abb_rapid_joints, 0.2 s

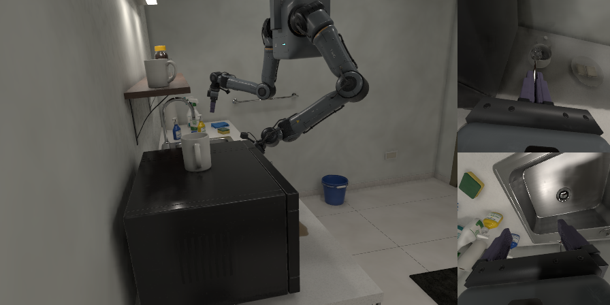R joints 4 4 44 102 2 -91 -39, 379 -583 1164, 20 -21 -96, 14 97 -18, 94. L joints -20 42 -31 100 22 -20 -141, 416 322 1047, 82 0 -58, 0 -100 0, 7. Torso joints 772. Base. Camera 597 1528 1509, -14 -94 -30, -98 17 -8
T_ROB_R: MoveAbsJ [3.7,4.4,43.8,102.5,1.7,-91.4,-38.5], vmax, fine, tool0;
T_ROB_R: g_MoveTo 94.0;
T_ROB_L: MoveAbsJ [-19.9,41.8,-31.3,99.5,21.9,-20.4,-140.7], vmax, fine, tool0;
T_ROB_L: g_MoveTo 6.9;
Set_torso [771.6];
Set_base [0.0,0.0,0.0];

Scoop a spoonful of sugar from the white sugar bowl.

T_ROB_R: MoveAbsJ [3.6,4.4,43.7,102.5,1.7,-91.4,-38.5], vmax, fine, tool0;
T_ROB_L: MoveAbsJ [-26.5,44.8,-29.5,102.0,24.3,-17.4,-139.7], vmax, fine, tool0;
T_ROB_L: g_MoveTo 0.0;
Set_base [0.0,-0.1,0.0];
